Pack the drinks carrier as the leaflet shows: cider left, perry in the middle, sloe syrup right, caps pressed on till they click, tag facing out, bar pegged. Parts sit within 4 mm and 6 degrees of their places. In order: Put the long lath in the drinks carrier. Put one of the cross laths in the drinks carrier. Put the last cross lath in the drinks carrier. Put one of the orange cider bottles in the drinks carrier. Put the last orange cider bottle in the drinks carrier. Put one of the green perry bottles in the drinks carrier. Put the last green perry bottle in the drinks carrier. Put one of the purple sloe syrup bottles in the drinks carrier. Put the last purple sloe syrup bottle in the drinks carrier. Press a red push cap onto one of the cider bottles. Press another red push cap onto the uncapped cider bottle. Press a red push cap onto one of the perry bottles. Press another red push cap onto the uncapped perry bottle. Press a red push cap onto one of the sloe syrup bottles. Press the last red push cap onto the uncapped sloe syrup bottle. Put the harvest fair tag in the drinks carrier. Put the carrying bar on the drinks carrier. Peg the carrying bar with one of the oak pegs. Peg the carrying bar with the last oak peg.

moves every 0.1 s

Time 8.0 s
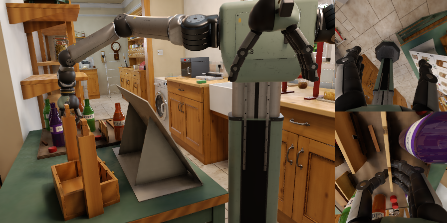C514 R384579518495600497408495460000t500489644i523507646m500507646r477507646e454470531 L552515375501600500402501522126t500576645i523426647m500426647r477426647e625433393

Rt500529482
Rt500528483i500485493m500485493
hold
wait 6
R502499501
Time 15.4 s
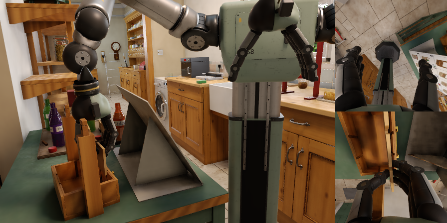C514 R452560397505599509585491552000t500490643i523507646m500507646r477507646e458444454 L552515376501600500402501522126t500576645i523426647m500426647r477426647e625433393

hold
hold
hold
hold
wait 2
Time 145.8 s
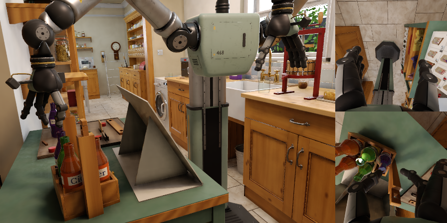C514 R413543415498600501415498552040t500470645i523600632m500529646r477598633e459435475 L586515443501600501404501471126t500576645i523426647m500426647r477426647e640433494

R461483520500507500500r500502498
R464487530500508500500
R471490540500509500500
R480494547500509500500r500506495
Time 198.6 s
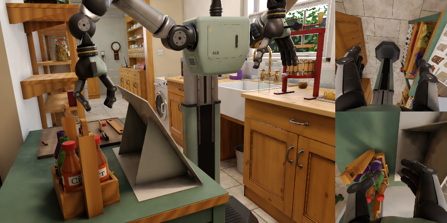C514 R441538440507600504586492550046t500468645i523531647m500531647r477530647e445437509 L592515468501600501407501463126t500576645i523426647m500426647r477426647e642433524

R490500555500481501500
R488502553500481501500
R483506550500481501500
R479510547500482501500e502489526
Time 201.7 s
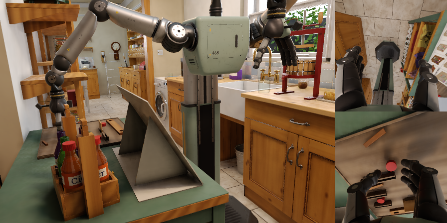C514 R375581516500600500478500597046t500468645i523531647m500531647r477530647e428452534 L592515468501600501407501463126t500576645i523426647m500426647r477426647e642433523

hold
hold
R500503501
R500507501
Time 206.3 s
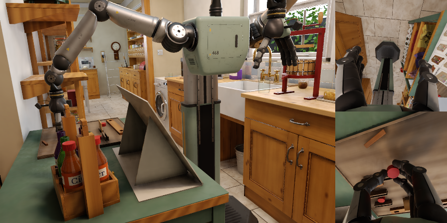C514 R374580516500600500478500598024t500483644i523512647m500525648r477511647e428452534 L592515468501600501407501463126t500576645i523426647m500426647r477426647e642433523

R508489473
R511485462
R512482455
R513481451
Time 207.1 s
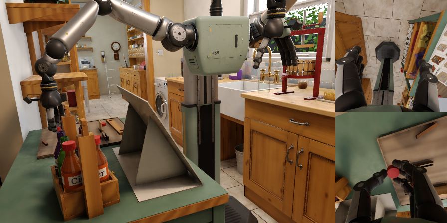C514 R385566478500600500478500598024t500483644i523512647m500525648r477511647e433447522 L592515468501600501407501463126t500576645i523426647m500426647r477426647e641433524

R514481451500498500500
R513482453500492500500
R512482455499486500500
R512483459499482500500
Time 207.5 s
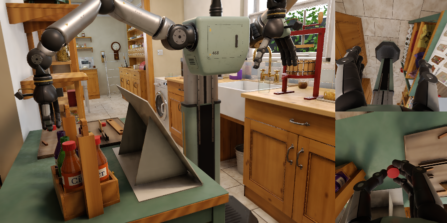C514 R391559457500600500467500594024t500483644i523512647m500525648r477511647e437448510 L592515468501600501407501463126t500576645i523426647m500426647r477426647e642433524

R511484463500481500500
R510485465500481500500
R509486467499481500500
R510486468499481500500
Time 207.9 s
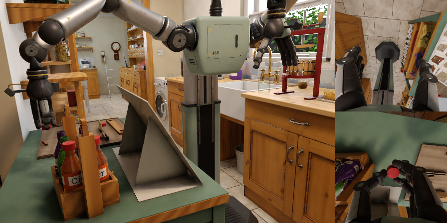C514 R396553440500600501442500581024t500483644i523512647m500525648r477511647e444448499 L592515468501600501407501463126t500576645i523426647m500426647r477426647e642433524

R511486469499481500500
R512487471499482500500
R513487472499482500500
R515486473499481500500
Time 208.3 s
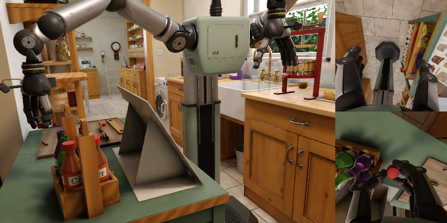C514 R401548426500600500421500561024t500483644i523512647m500525648r477511647e451449490 L592515468501600501407501463126t500576645i523426647m500426647r477426647e642433524

R518486474500481500500
R520486475500481500500
R522486475499481500500
R524486476499482500500
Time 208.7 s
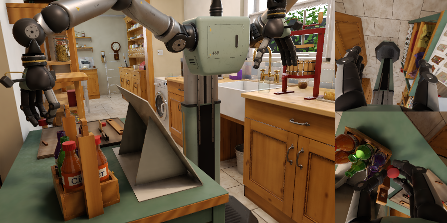C514 R410542415500600501407500536024t500483644i523512647m500525648r477511647e458449483 L592515468501600501407501463126t500576645i523426647m500426647r477426647e642433524

R527485476499482500500
R529485477499482500500
R529485477499482500500
R526489480500485500500
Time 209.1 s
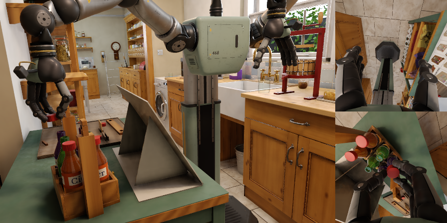C514 R422537404500600500400500509024t500483644i523512647m500525648r477511647e466448478 L592515468501600501407501463126t500576645i523426647m500426647r477426647e642433524

R521495484500489500500
R513506491499494500500
R505514497499497500500
R501511502
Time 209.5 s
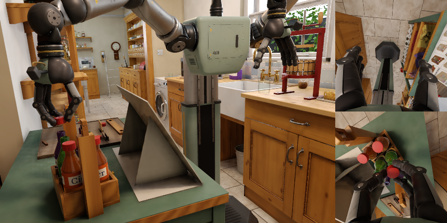C514 R429539399500600500400500498024t500483644i523512647m500525648r477511647e469451475 L592515468501600501407501463126t500576645i523426647m500426647r477426647e642433524

hold
hold
hold
hold
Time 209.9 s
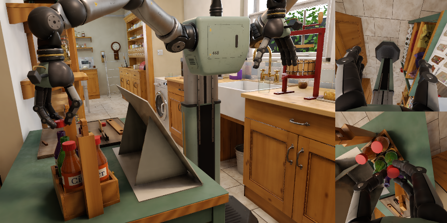C514 R428540399500600500400500497024t500483644i523512647m500525648r477511647e469451475 L592515468501600501407501463126t500576645i523426647m500426647r477426647e642433524

hold
hold
R501498502
hold
hold
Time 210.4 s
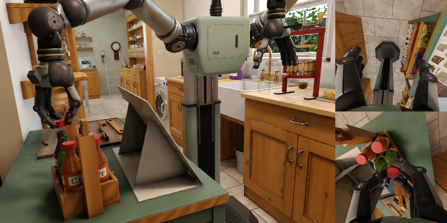C514 R429540399500600500400500498024t500483644i523512647m500525648r477511647e469451475 L592515468501600501407501463126t500576645i523426647m500426647r477426647e642433524

hold
hold
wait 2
R504507501501500506500
R507516501501500512500
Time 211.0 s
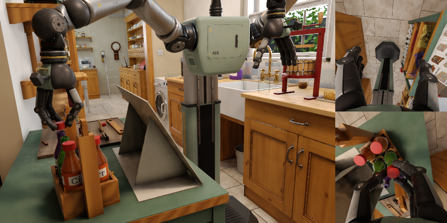C514 R429542399494600500400494498024t500483644i523512647m500525648r477511647e471451474 L592515468501600501407501463126t500576645i523426647m500426647r477426647e642433524

R507517502501500509500
R504514502500500504500
R500513502
R499511503
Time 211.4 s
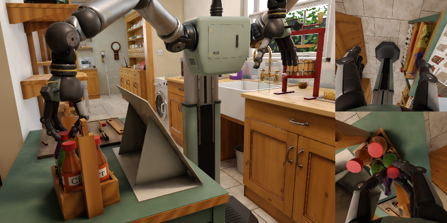C514 R430549399488599501401488498024t500483644i523512647m500525648r477511647e475452472 L592515468501600501407501463126t500576645i523426647m500426647r477426647e642433524

R500510502
R501508501
R502505502
R501504502
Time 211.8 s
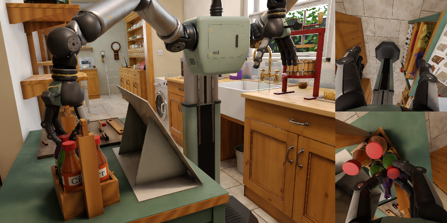C514 R430551399488599500401488498023t500484644i523512647m500525648r477511647e474453471 L592515469501600501407501463126t500576645i523426647m500426647r477426647e642433524

R500499501
R500494501
R501490501
R501488502
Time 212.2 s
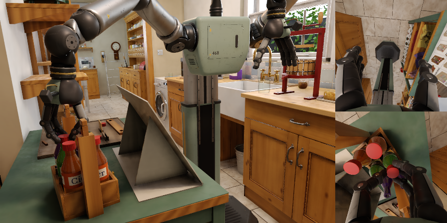C514 R430550399488599501401488498024t500482644i523512647m500524648r477511647e475452472 L592515468501600501407501463126t500576645i523426647m500426647r477426647e641433524

R502489502
hold
hold
hold
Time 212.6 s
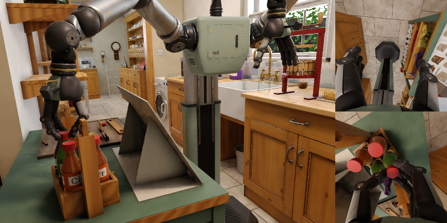C514 R430548399488599500401488497024t500482644i523512647m500524648r477511647e475451472 L592515468501600501407501463126t500576645i523426647m500426647r477426647e642433524

hold
hold
hold
hold
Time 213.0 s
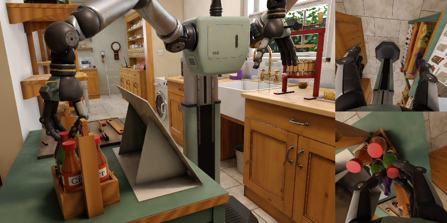C514 R430548399488599500401488497024t500482644i523512647m500524648r477511647e475451472 L592515468501600501407501463126t500576645i523426647m500426647r477426647e642433524

hold
hold
hold
R501501502t500498500m500492498
R501504503t500499500m500499500
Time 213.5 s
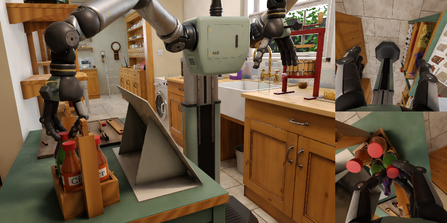C514 R430549399488599500401488497025t500481645i523512647m500524648r477511647e475452472 L592515468501600501407501463126t500576645i523426647m500426647r477426647e642433524

R501505503i500501500m500501500
R501503502m500502500r500501500
R501501502t500501500i500502500m500501500r500502500
Rt500499500i500502500m500501500r500503500
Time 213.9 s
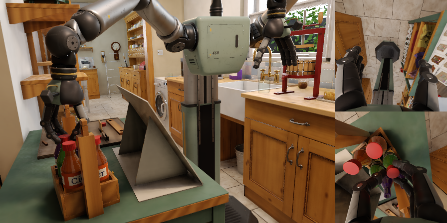C514 R430551399488599500401488497028t500480645i523513647m500526648r477512647e474453472 L592515468501600501407501463126t500576645i523426647m500426647r477426647e642433524

R501498502t500495500i500506500m500504499r500506500
R501497502t500491500i500512500m500506498r500512500
Rt500489500i500515500m500509498r500515500
R501497502t500491500i500512500m500506499r500512500
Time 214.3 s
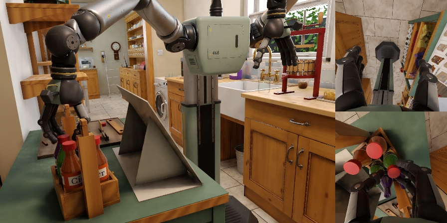C514 R430550399488599500401488497040t500474645i523523647m500532647r477522647e475452472 L592515468501600501407501463126t500576645i523426647m500426647r477426647e642433524

Rt500495500m500502500
Rm500498500
Rm500496500
Rm500496500r500501500
R501496502t500499500i500501500m500498500r500502500
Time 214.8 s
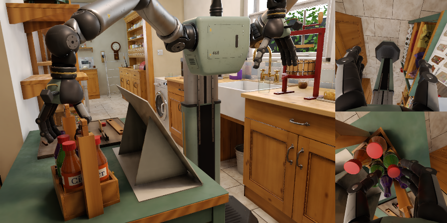C514 R430550399488599500401488497045t500469645i523530647m500532647r477529647e475452472 L592515468501600501407501463126t500576645i523426647m500426647r477426647e642433524

R500485502
R498474504500501499500t500499500
R490474509500502499500
R480481515500503500500
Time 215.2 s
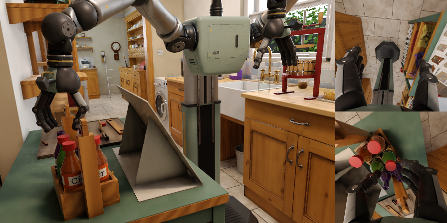C514 R428542400489599501401489499045t500468645i523530647m500531647r477531647e474448474 L592515468501600501407501463126t500576645i523426647m500426647r477426647e642433524

R469493521500504500500
R461503525500505499500
R456508528500506499500
R456508529499506499500
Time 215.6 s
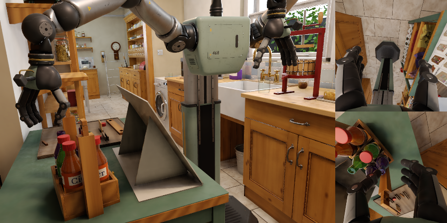C514 R411542409490599501401490506045t500468645i523530647m500531647r477531647e465450478 L592515468501600501407501463126t500576645i523426647m500426647r477426647e641433524

R458509533499506499500
R462509537500507500500
R469509542500507500500e478504518
R478510547500507500500
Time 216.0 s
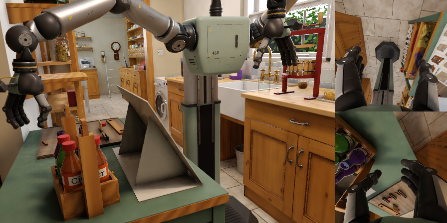C514 R394547424492600502402491516045t500468645i523530647m500531647r477531647e455452485 L592515468501600501407501463126t500576645i523426647m500426647r477426647e642433524

R488510551500507499500
R496510553500507499500
R504509553500507500500
R509508553500507500500
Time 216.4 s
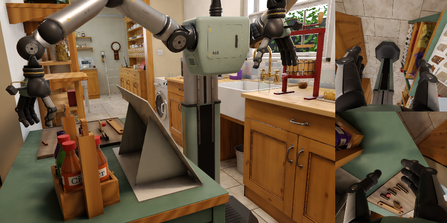C514 R390552446493600502404493527045t500468645i523530647m500531647r477531647e448443497 L592515468501600501407501463126t500576645i523426647m500426647r477426647e642433524

R511508553500508499500
R510509553500508499500
R510509553500507499500
R510508554500507499500
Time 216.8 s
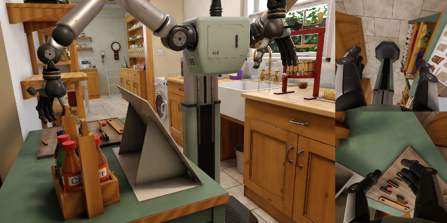C514 R393556469494600502408494538045t500468645i523530647m500531647r477531647e446435510 L592515468501600501407501463126t500576645i523426647m500426647r477426647e642433524

R510508553500508499500
R510509553500508499500
R511509553500508499500
R511509553500507499500
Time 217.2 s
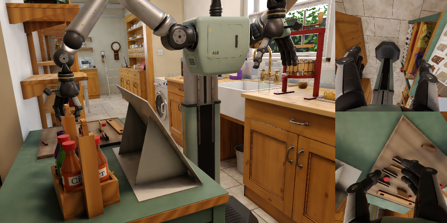C514 R397560492496600502413495549045t500468645i523530647m500531647r477531647e445430521 L592515468501600501407501463126t500576645i523426647m500426647r477426647e641433524

R510509554500507499500e496496523
R510509553499507499500
R510509553499507499500
R510509553500507499500
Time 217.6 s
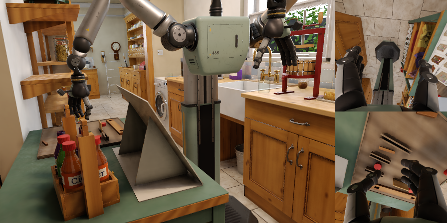C514 R401565516498600501419497558045t500468645i523530647m500531647r477531647e443428531 L592515468501600501407501463126t500576645i523426647m500426647r477426647e641433523

R510509553500507499500
R510509553499507499500
R510509554499506499500
R510509554500506500500
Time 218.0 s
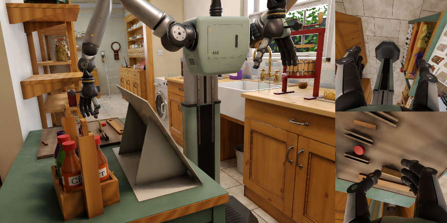C514 R404569539499600501425499566045t500468645i523530647m500531647r477531647e442429538 L592515468501600501407501463126t500576645i523426647m500426647r477426647e641433523

R510509554500506500500e494507521
R510510552499505499500e492510516
R509510544499504499500e490513504
R506511534500504500500
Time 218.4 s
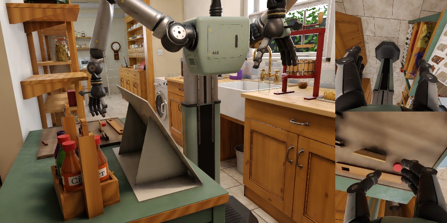C514 R407574560500600500430500572045t500468645i523530647m500531647r477531647e438433544 L592515468501600501407501463126t500576645i523426647m500426647r477426647e641433523

R504516520
R502519508
R501512503
hold
